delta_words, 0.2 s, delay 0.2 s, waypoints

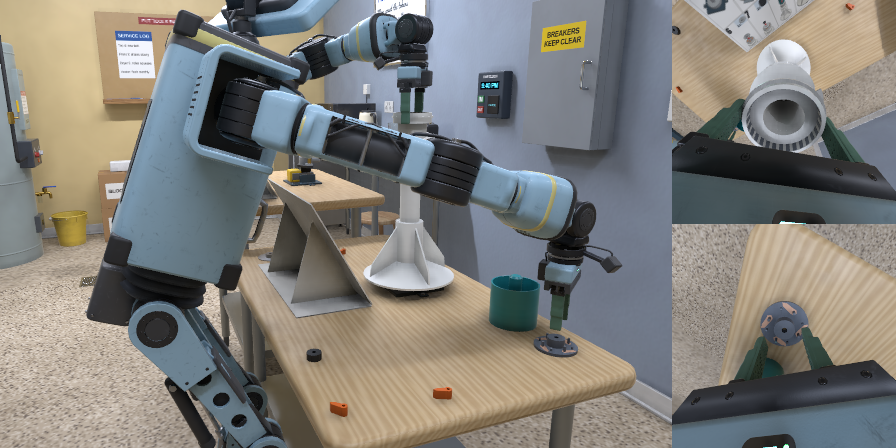R 440 430 953, 0 100 0, -56 0 -83, 48. L 190 51 1316, 0 100 0, 41 0 91, 103. Base. Camera 494, 0 24 97, 100 1 0

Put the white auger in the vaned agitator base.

R down 2 near 1 tipaway 0 L down 17 away 1 ccw 1 close 10 B500501500
